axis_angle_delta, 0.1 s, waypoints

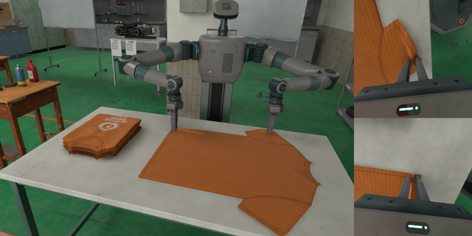R 525 -255 15, 0 1 -100, -98 17 0, 19. L 492 269 14, 0 0 -100, -99 17 0, 19. Base. Camera 1740 -118 627, -91 -9 -41, -11 99 1

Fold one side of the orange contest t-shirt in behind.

right position: 0.6 -0.1 -0.2; rotation: -0.94 0.17 0.29 0.5; gripper: 1.0
left position: 0.6 -0.1 -0.2; rotation: -0.02 0.98 -0.22 0.4; gripper: 1.1
